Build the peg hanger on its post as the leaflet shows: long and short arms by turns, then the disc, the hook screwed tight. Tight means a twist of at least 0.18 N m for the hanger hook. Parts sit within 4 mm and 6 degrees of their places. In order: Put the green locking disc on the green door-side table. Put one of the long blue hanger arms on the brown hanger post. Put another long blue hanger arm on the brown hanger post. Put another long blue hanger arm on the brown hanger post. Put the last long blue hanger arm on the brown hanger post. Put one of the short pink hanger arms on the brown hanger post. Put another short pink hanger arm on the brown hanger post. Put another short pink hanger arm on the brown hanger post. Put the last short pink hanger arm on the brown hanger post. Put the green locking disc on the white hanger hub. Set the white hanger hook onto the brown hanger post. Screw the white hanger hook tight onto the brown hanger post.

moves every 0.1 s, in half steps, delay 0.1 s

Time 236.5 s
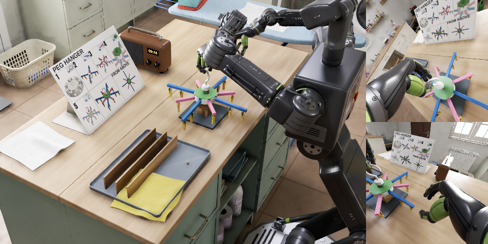C537 R549747702474586456407491537038t515520624i524573625m507574625r491540566l479539560e661708709 L519734652499600500595501531012t515467624i524440626m507441625r490460566l479461560e524681586

Lt500496500i500502499m500506500
Lt499496500m500503500
Lt500498499i500504499m500501499l500500499
Lt500493497i499506498m499503497r500500498l500500498
Lt501492497i499507498m499505497r500500497l500500497
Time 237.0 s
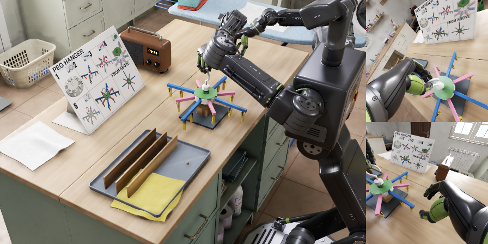C537 R549747701474586456407491537038t515520624i524573625m507574625r491540566l479539560e661708709 L518734652499600500595501531005t515464624i524444626m507445626r490460566l479461559e524681586

Lr500500497
Li499505499r500500497l501500497
Lr500500497
Lr500500497l501499498
